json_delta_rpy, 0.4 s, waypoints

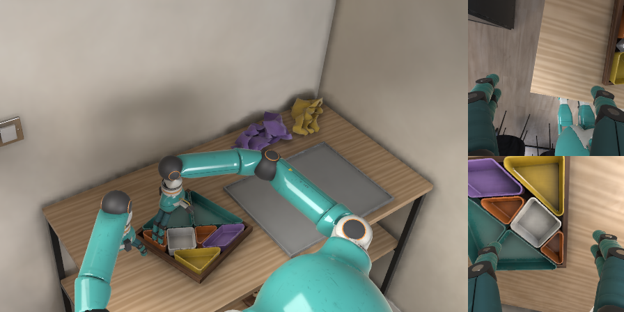R 550 22 130, -1 -4 -100, -15 99 -4, 126, tips 0 -75 145, 12 74 146, -12 74 146. L 468 275 210, 0 0 -100, 0 -100 0, 126, tips 0 75 145, 12 -74 147, -12 -74 147. Base. Camera -380 828 1469, 50 -57 -65, -71 -70 7

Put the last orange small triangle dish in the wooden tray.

{"right": {"position": {"x": -107.1, "y": -99.6, "z": 51.7}, "rotation": {"roll": 1.5, "pitch": -0.1, "yaw": 1.1}, "thumb": {"thumb_x": 0.0, "thumb_y": -0.7, "thumb_z": -0.1}, "index": {"index_x": 0.0, "index_y": -0.1, "index_z": 0.1}, "middle": {"middle_x": 0.0, "middle_y": -0.1, "middle_z": 0.1}}, "left": {"position": {"x": 0.0, "y": 0.1, "z": -0.1}}, "base": {"forward": -0.1, "left": 0.0, "turn_left": 0.0}}
